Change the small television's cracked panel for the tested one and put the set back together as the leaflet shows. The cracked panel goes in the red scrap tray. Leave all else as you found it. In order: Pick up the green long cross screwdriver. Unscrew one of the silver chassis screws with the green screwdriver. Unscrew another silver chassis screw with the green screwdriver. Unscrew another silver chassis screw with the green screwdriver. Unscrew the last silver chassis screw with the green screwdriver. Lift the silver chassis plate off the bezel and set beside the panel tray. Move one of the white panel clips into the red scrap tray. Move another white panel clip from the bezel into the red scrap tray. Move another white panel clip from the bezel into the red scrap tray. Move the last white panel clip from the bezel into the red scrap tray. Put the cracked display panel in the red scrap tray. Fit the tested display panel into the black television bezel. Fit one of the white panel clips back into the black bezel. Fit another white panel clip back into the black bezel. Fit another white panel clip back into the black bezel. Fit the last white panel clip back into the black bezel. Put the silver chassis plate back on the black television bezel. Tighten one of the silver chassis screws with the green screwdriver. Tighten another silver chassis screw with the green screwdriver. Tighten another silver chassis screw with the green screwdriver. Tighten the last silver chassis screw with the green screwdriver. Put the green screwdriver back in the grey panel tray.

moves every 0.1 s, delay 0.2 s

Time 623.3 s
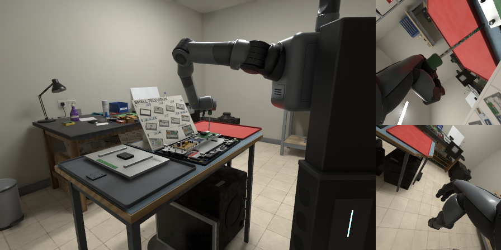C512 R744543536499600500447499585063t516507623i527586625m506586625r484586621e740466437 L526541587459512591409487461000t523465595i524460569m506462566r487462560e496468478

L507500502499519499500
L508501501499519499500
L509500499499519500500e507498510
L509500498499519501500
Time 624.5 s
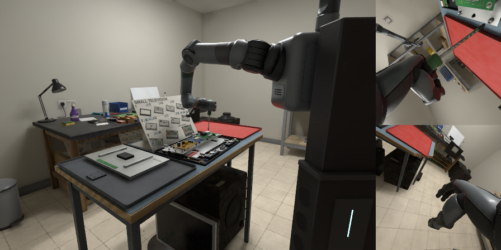C512 R744543536499600500447499585063t516507623i527586625m506586625r484586621e740466437 L540541586543513590411487544000t523465595i524460569m506462566r487462560e506468493

hold
hold
L499498500500499500500
L499496501500498500500
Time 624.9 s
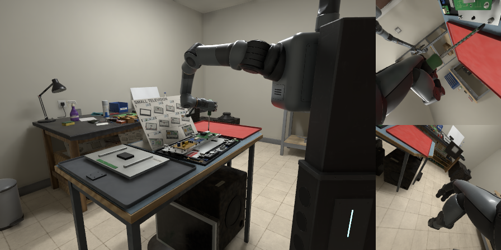C512 R744543536499600500447499585063t516507623i527586625m506586625r484586621e740466437 L541542585551513585416487553000t523465595i524460569m506462566r487462560e508470495

L499493501500498500500
L500491499500498500500
L507491496500500500500
L516490493500503500500
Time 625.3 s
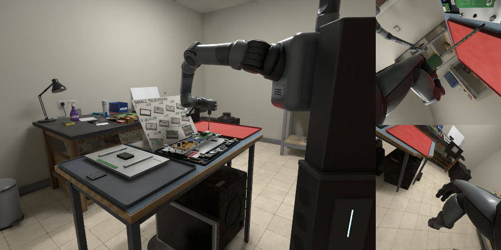C512 R744543536499600500447499585063t516507623i527586625m506586625r484586621e740466437 L541540586550512586415487551000t523465595i524460569m506462566r487462560e508468494

L520490491500504500500
L520490491500504500500
L519490492500505500500
L518490492500505500500
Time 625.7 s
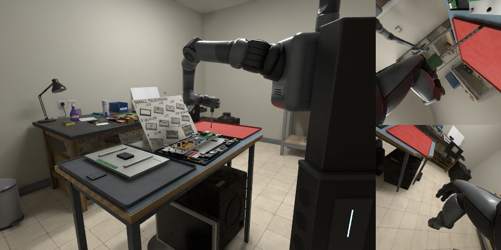C512 R744543536499600500447499585063t516507623i527586625m506586625r484586621e740466437 L547536583552512585416487553000t523465595i524460569m506462566r487462560e507464492

L519490492500505500500
L519490492500504500500
L518490493500504500500
L516491494499504500500
